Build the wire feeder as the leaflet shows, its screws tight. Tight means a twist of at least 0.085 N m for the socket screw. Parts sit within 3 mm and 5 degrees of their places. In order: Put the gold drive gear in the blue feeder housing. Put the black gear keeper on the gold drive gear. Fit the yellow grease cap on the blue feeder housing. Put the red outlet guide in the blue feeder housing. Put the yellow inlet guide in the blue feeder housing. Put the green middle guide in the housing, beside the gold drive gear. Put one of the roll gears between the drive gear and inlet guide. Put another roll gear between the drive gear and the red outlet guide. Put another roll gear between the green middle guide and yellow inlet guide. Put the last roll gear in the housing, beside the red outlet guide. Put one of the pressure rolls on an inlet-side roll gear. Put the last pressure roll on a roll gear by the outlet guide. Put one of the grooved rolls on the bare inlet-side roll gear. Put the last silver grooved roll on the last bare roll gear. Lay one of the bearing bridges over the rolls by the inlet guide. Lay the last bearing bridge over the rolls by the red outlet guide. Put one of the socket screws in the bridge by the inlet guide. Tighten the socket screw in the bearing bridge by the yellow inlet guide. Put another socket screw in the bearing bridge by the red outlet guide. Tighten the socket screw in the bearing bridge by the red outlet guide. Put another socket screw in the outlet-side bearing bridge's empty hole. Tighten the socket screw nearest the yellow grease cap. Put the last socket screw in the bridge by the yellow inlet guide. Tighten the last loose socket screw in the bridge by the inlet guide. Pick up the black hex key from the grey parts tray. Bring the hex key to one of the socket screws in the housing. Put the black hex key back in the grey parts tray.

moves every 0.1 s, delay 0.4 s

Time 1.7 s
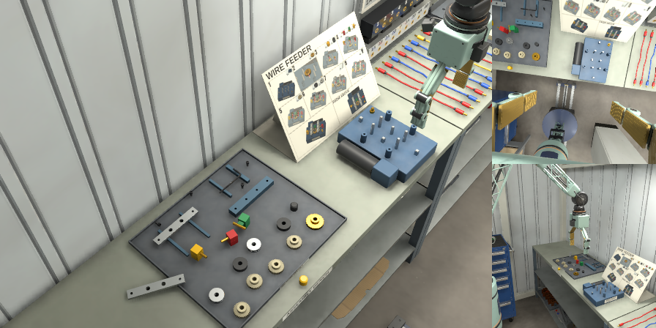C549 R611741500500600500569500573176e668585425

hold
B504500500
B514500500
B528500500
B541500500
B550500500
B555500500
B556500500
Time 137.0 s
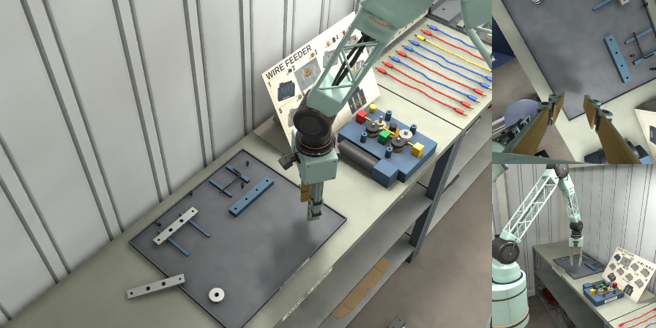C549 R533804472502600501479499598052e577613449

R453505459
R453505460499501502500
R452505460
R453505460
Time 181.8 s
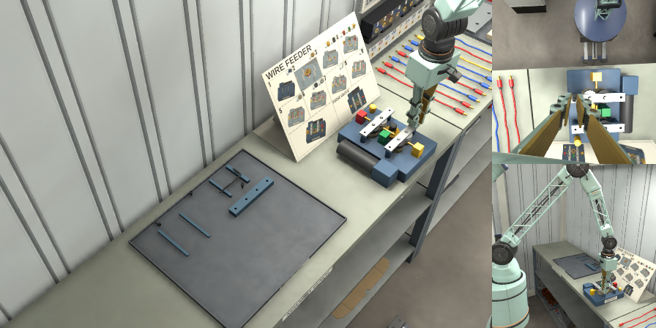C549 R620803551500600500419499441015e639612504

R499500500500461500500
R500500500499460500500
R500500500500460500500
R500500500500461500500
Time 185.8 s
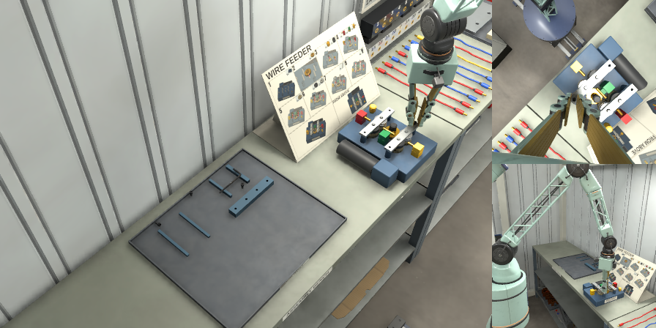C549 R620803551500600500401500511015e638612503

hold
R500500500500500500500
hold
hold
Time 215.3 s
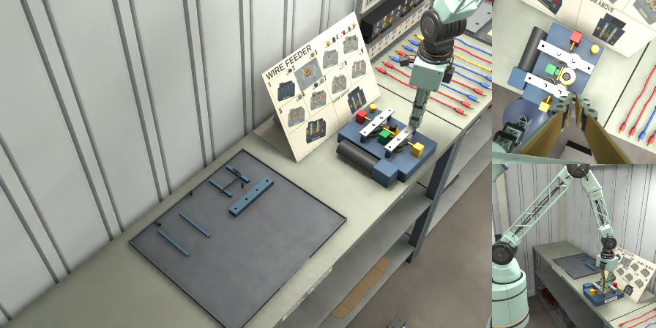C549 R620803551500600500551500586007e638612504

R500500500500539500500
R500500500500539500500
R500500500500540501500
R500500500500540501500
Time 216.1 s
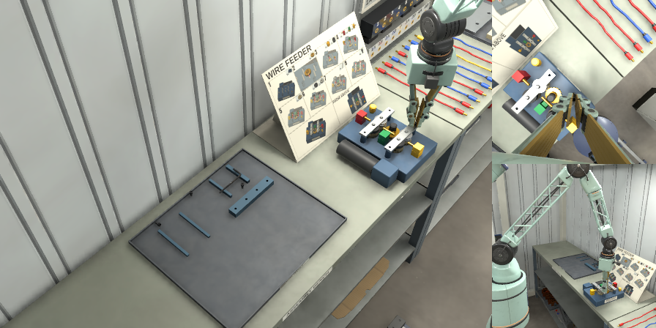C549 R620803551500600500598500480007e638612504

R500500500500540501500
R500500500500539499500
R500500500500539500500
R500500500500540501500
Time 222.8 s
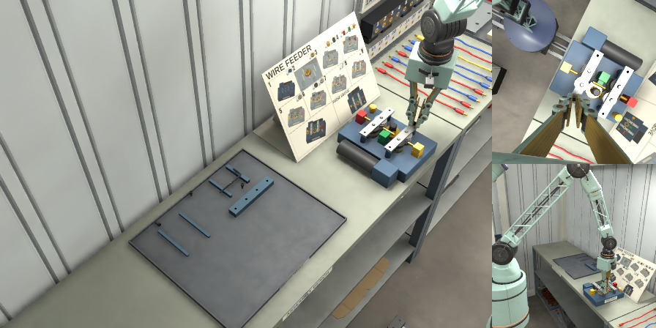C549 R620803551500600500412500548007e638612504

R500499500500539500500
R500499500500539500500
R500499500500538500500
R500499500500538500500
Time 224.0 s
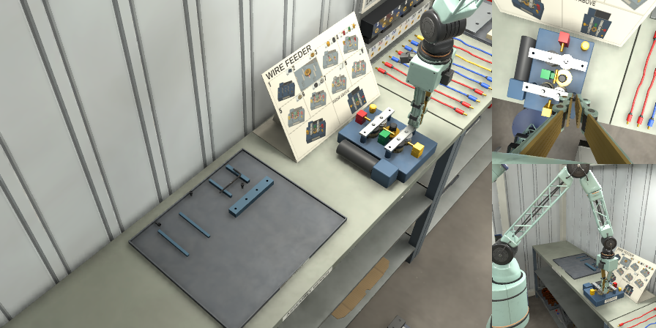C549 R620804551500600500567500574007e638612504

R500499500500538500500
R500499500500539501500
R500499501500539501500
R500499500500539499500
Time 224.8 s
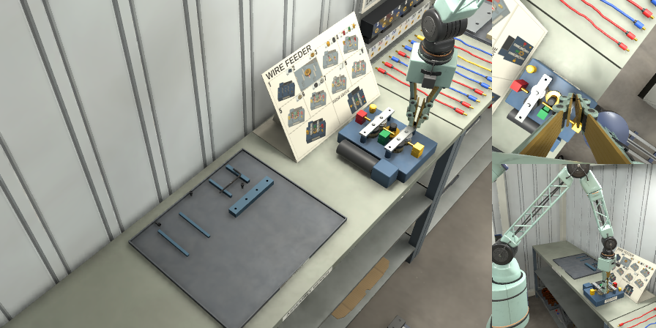C549 R620804551499600500594500465008e638612504

R500498500499539500500
R500498500500539500500
R500499500501539500500
R500499500501539500500
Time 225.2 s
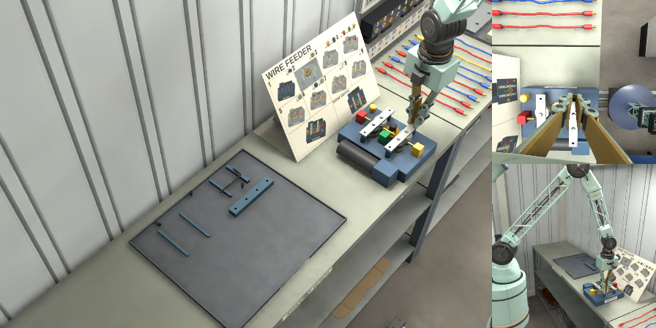C549 R620803551500600501563500422009e638612504

R499499500499539500500
R500499500499539500500
R500499500501532500500
R500499500501516500500
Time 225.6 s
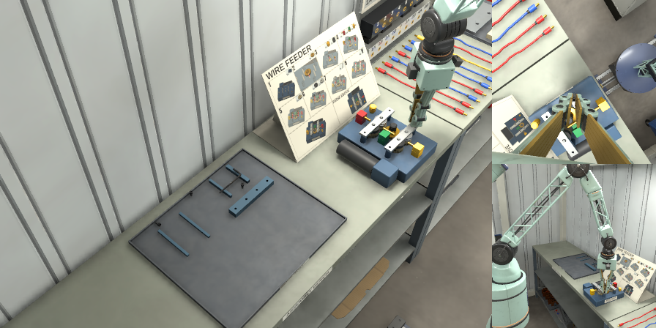C549 R620803551500600501500501400008e638612504

hold
R500499501499500500500
hold
R500499500
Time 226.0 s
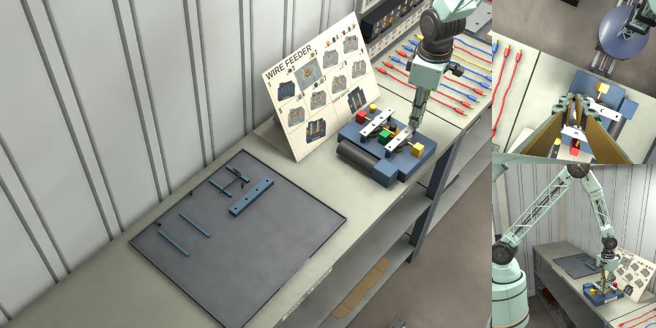C549 R620803551500600500447500415008e638612504

R500499500500500500510
R500499500500500500507
hold
hold
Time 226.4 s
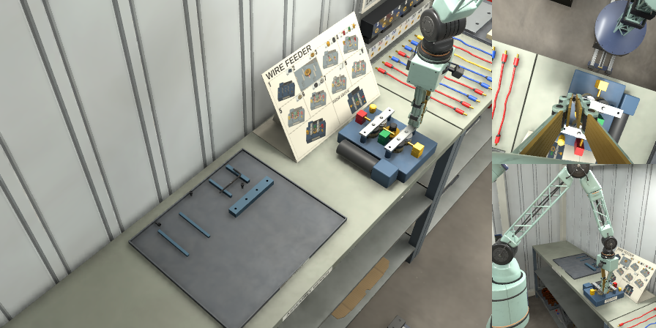C549 R620803551500600500444500417008e638612504

hold
hold
R500489500
R497480499500498500507
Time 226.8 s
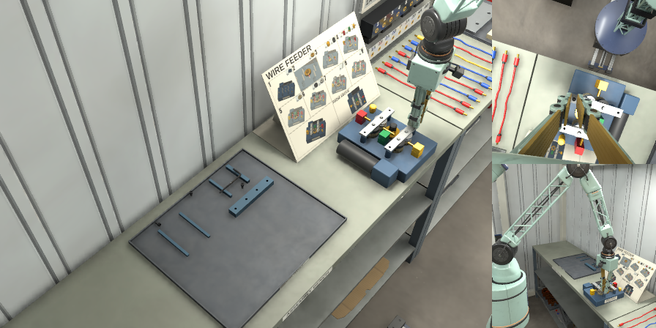C549 R620803551500600500444500417015e638612504

R483479494500488500500
R467488490500477500500
R453497486500469499500
R447503484499465500500
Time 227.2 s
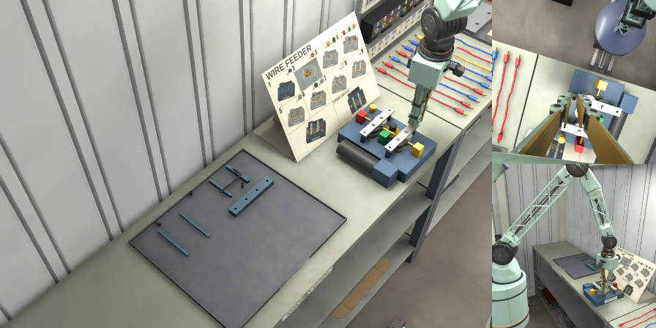C549 R620800551500600500444500417015e638611503

R444507483499463500500
R444506483500463501500
R443506481499462502500
R444507482499462502500
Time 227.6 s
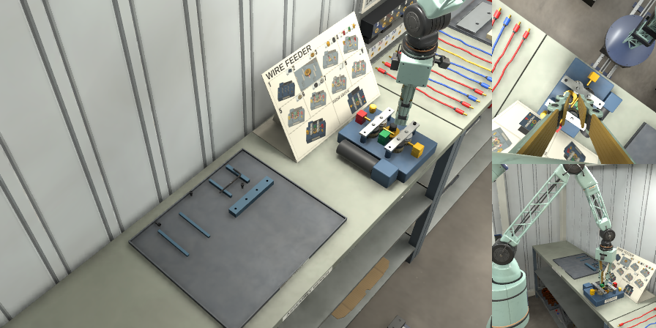C549 R604796546501600501479501402022e632607495

R444507483499463502500
R444506482499463502500
R444506483499463502500
R444506483499463502500
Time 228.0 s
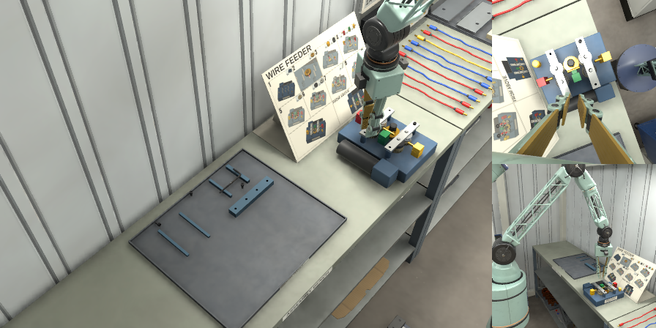C549 R579798538502600500536500407022e615611490

R444507482499463502500
R444507482499463502500
R444506482499462502500
R444507483499462503500
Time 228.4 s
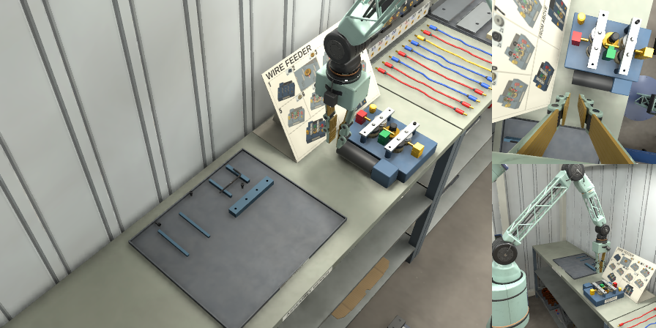C549 R558800531502600500576499435022e599616485

R444507483499463503500
R444507483500463502500
R443507483500463502500
R445507483499464502500
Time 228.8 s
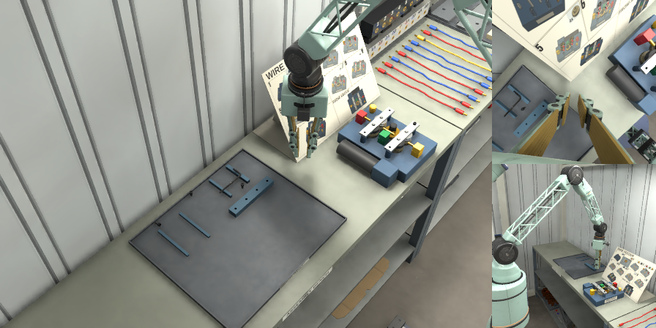C549 R530803522502600500600498495022e585623479

R451507485499467503500
R458507487500471503500
R472512492500481503500
R485516497500491502500
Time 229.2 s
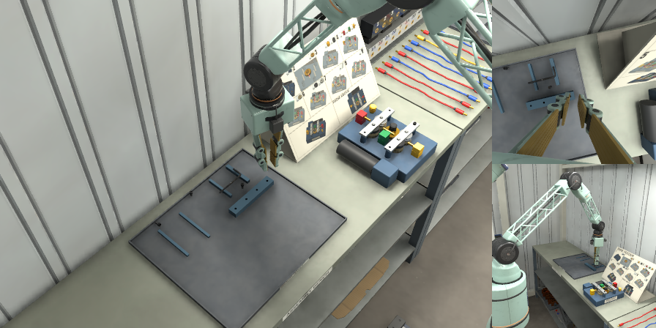C549 R506806514502600500587498550022e571631472

R496514500
R499508500
hold
hold
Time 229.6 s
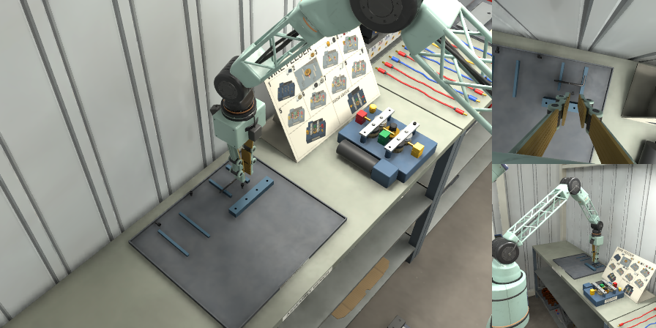C549 R490810508502600500563499578022e561640468

hold
hold
hold
R500508500
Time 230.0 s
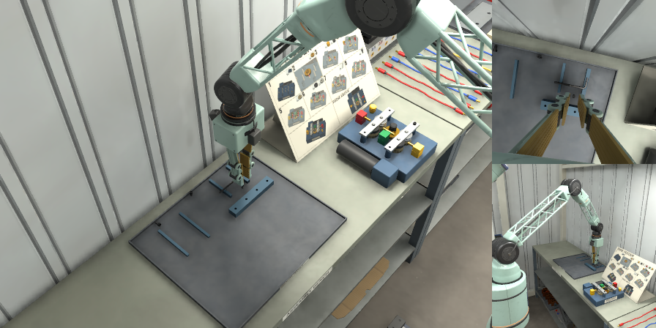C549 R490814508500600500562500578022e559642469

R500516500
R500518500
R500512500
R499506500
R500503500
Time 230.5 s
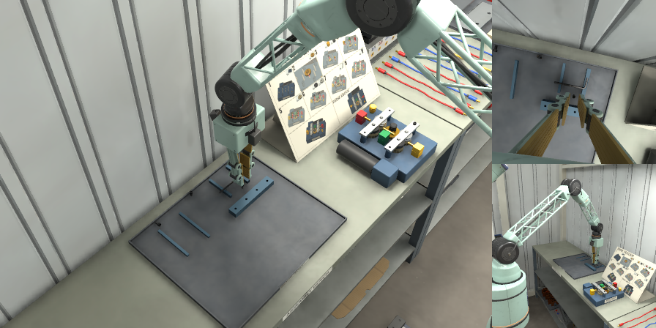C549 R490814508500600500562500578022e559643469

R500502499
hold
R500500500
R500499500500500500478
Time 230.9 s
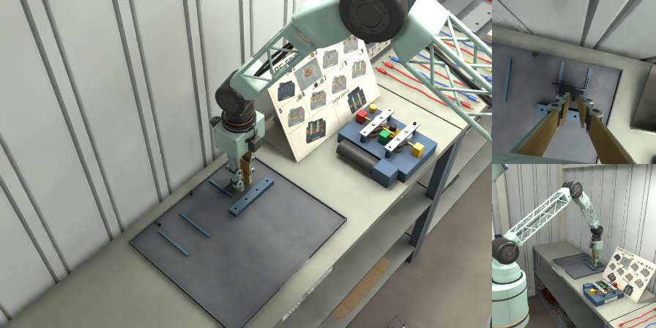C549 R489820508500600500562500578022e557647470

R500500500
hold
hold
hold
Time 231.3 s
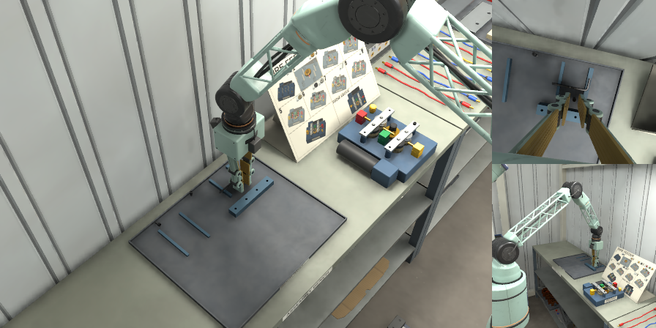C549 R490821508500600500562500578022e557647470

hold
hold
hold
R501489500
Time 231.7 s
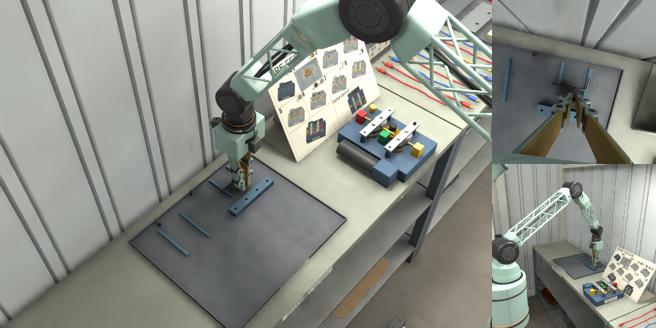C549 R490821508500600500562500578009e557647470

R503479501500498500500
R515474505500488500500
R527479510499478500500
R537484515499471500500
R541489516499467499500
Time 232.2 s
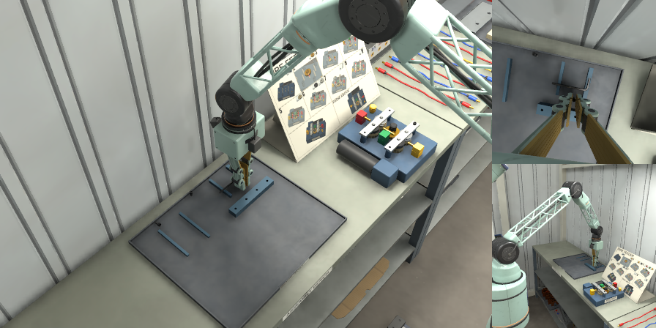C549 R490819508500600500562500578008e557646470

R543492516500466498500
R543492516500466498500
R543491516500466499500
R543492516500465498500
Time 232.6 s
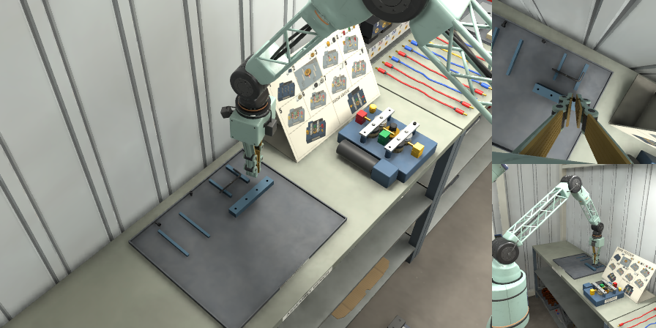C549 R500810512498600500536500593008e566636471

R543492516500465498500
R543492516500466498500
R543491516500466498500
R542492516501466499500
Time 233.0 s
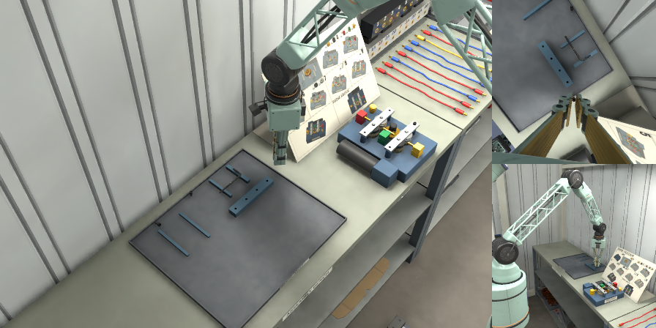C549 R519806520498600500484500599008e578628477

R541493516501467499500
R541492515500468498500
R540492515500468498500
R541492515500467498500
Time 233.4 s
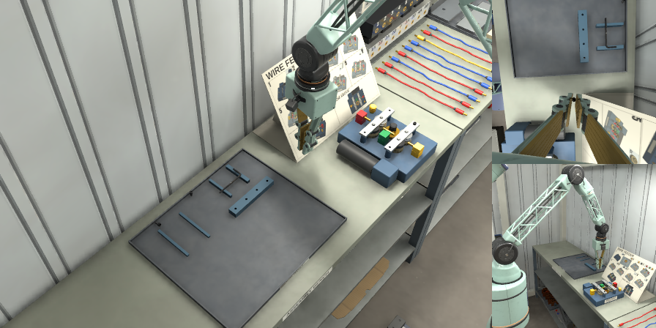C549 R538802527499600499436500577008e589621482

R541492515500467498500
R541492515501467499500
R541492516501467499500
R537496514500471498500
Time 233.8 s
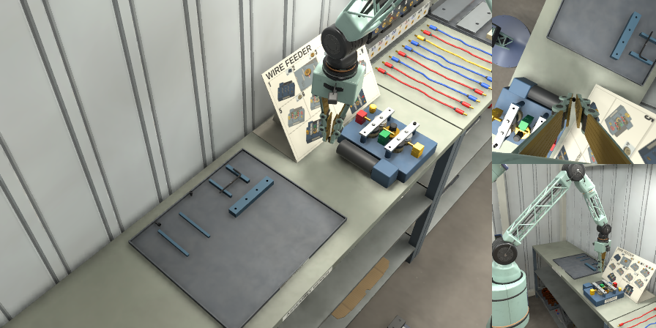C549 R556799534499600500407499536008e601616486

R525505509500480498500
R513511505500489498500
R505510502
R501506500501499499500
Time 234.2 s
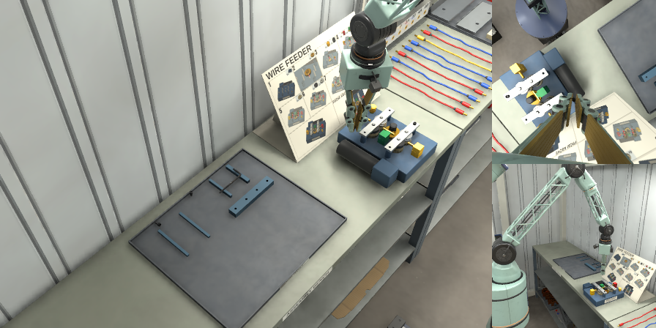C549 R574795541498600500401498485008e613611490

hold
hold
hold
R500502500
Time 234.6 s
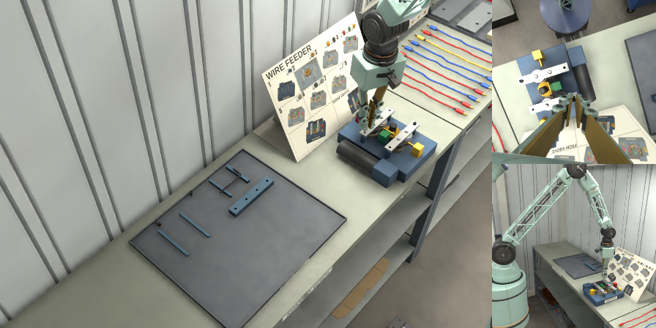C549 R582798544500600499406500465008e616613494

R500504500
R499505501
R500505500
R500505500
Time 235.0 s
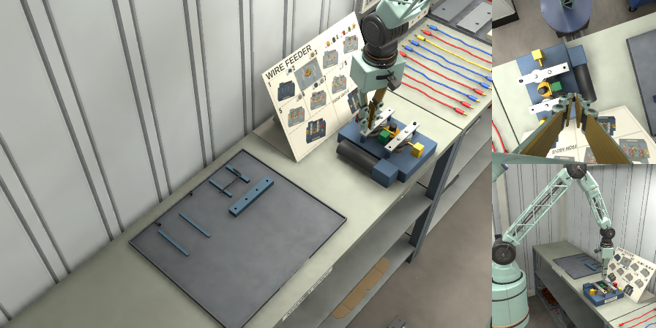C549 R581799544500600500406500465008e615613493

R500504500
R500504500
R500504500
R500503500
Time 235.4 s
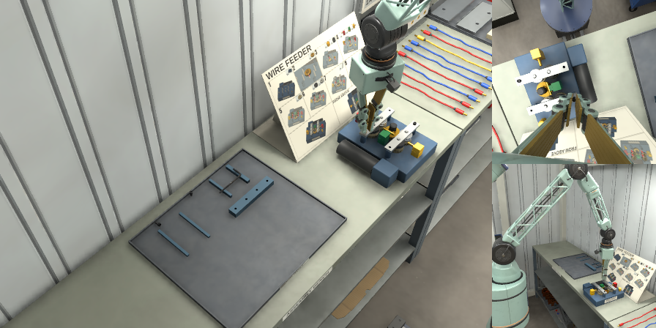C549 R581801544500600500406500465008e614614495

hold
hold
R500501500500517500500
R500501500500534500500
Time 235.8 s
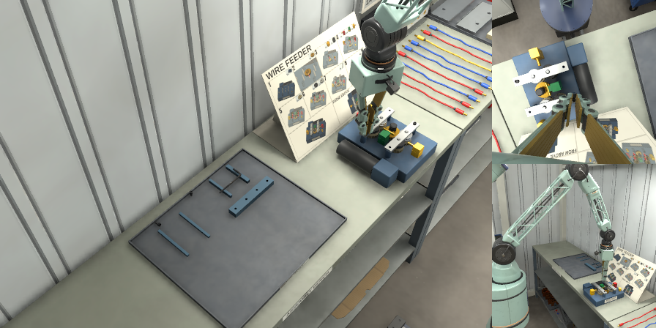C549 R581803544500600500406500465008e614616496

R500501500500540500500
R500501500500540500500
R500501500500539500500
R500501500500539500500
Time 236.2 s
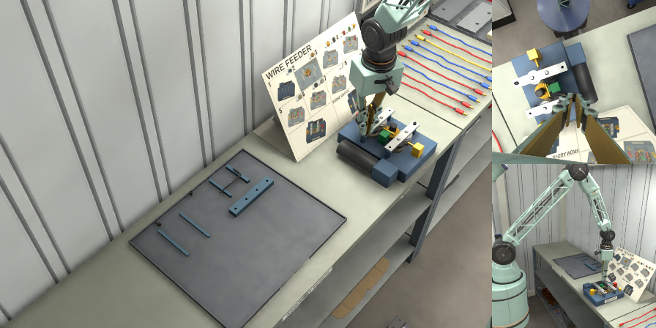C549 R581803544500600500403500475008e614615496

R500501500500540500500
R500501500500540500500
R500501500500539500500
R500501500500539500500
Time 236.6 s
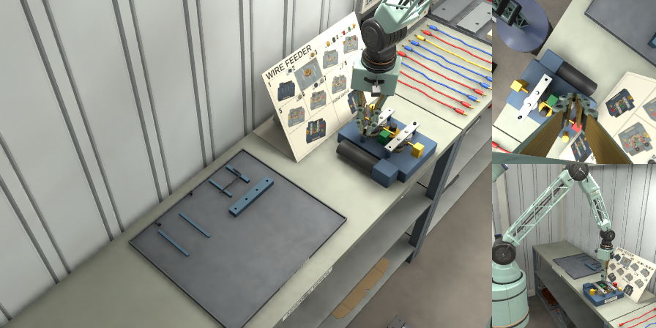C549 R581803544500600500404500528008e614616496

R500501500500539501500
R500501500500539500500
R500501500500540500500
R500501500500540500500
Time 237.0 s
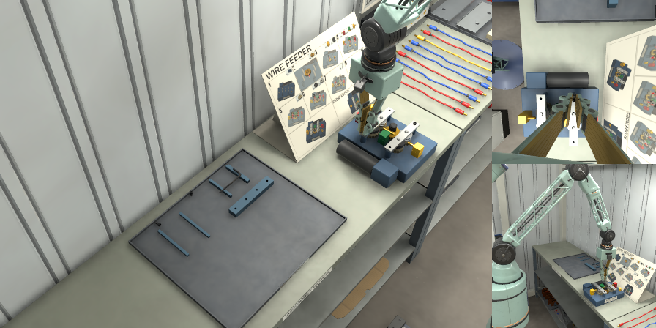C549 R581803544500600500444500583008e614616496

R500501500500539501500
R500501500500539500500
R500501500500539500500
R500501500499539500500
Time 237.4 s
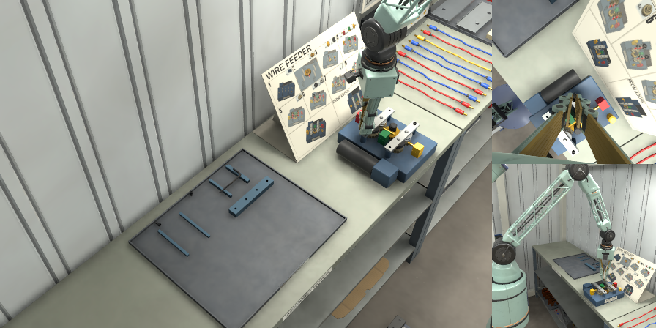C549 R581803544500600500502500600008e614616496

R500501500499540501500
R500501500500540500500
R500501500501539500500
R500501500500539500500
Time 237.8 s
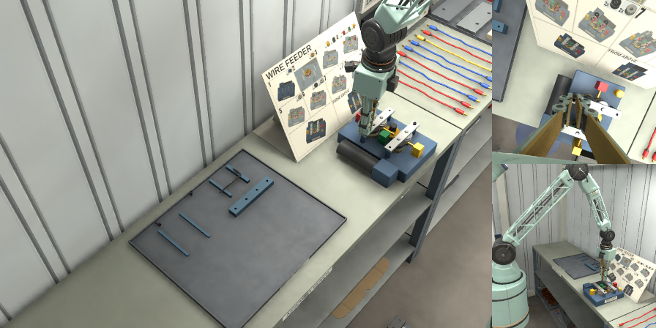C549 R581803544500600501559499581008e614615495

R500501500499539500500
R500501500499539500500
R500501500500540500500
R500501500500540500500
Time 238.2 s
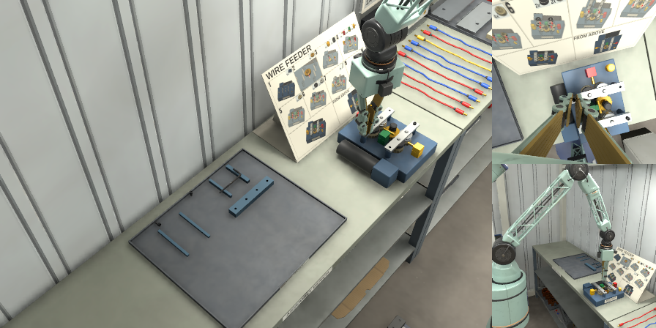C549 R581803544500600501595500532008e614615495

R500501500500539500500
R500501500500539500500
R500501500500539500500
R500501500500539500500
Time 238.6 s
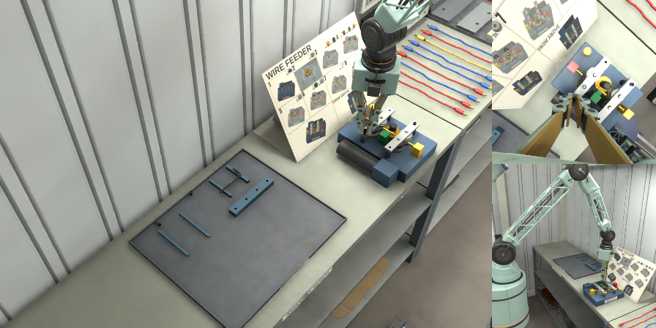C549 R581803544500600500596500472008e614616496

R500501500501539500500
R500501500500540500500
R500501500500540501500
R500501500500539501500
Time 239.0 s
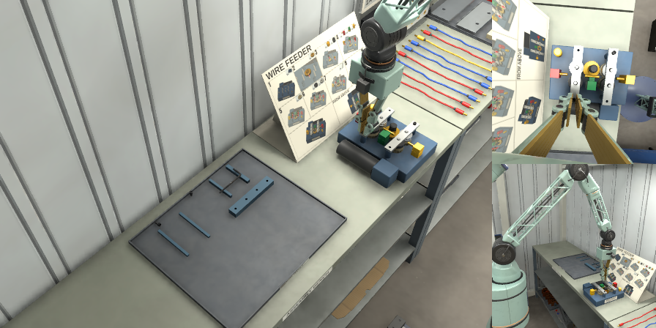C549 R581803544500600500562500422008e614616496

R500501500500539500500
R500501500500539499500
R500501500500540500500
R500501500500534501510
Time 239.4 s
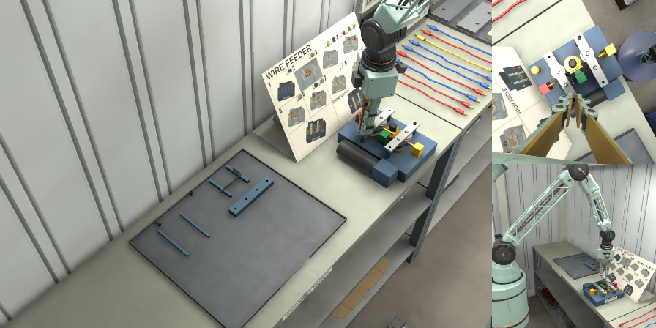C549 R581803544500600500506500400008e614616496

R500501500499519501507
hold
hold
hold
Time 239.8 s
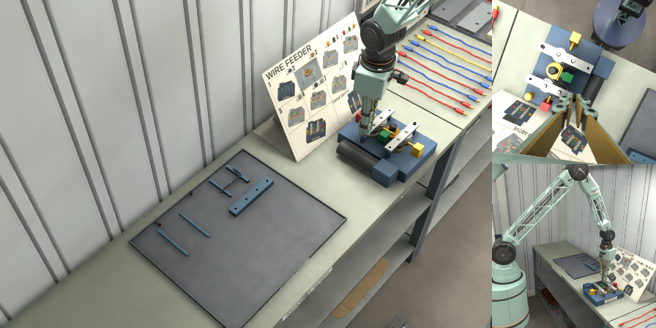C549 R581803544501600501447501415007e613616495

hold
hold
hold
R500500500500483500500
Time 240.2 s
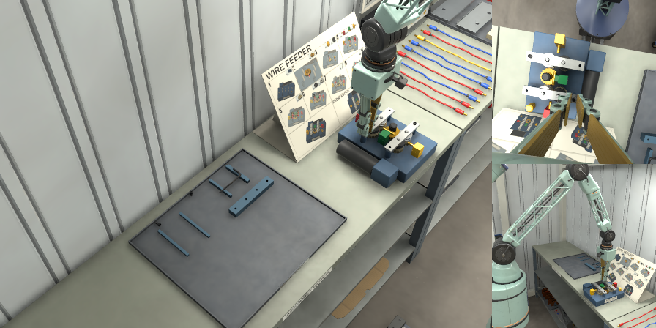C549 R581803544500600500434500425015e614616496

R500500500501466500500
R500500500501461500500
R500499500500460500500
R500499501500460500500
R500500500500461500500
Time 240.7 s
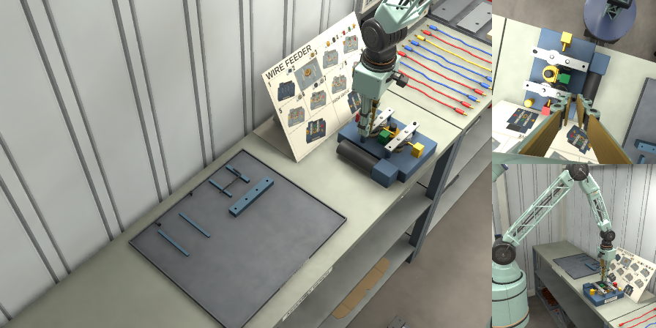C549 R581803544500600500448500414015e614616496

R500500500500461500500
R500500500500460500500
R500500500500461500500
R500500500500461500500
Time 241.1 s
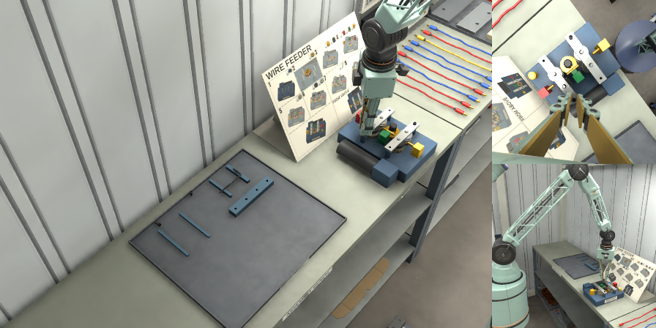C549 R581803544500600500507500400015e614615496

R500500500500461499500
R500500500500460500500
R499500500500460500500
R500500500500461500500
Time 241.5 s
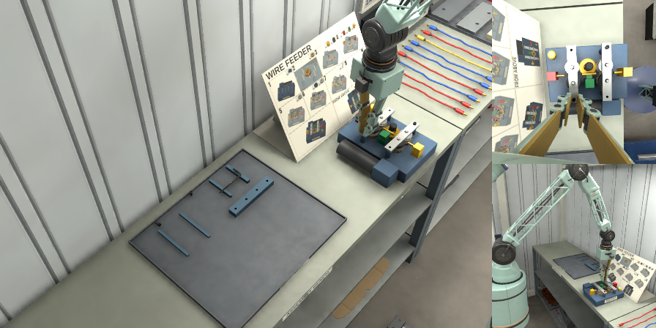C549 R581803544499600500563501422015e614615496

R500500500500461500500
R501500500500461500500
R500500500500461500500
R500500500500461500500
